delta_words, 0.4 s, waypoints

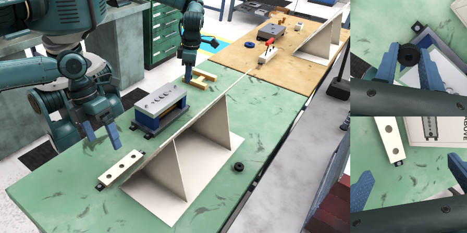R -166 498 503, 28 94 -21, 74 -35 -57, 104. L 73 515 873, 0 100 0, -14 0 -99, 28. Base. Camera 644, 3 63 78, 100 -5 0

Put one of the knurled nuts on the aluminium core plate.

R right 1 tipaway 0 L left 46 near 26 tipaway 0 close 12 B500500500
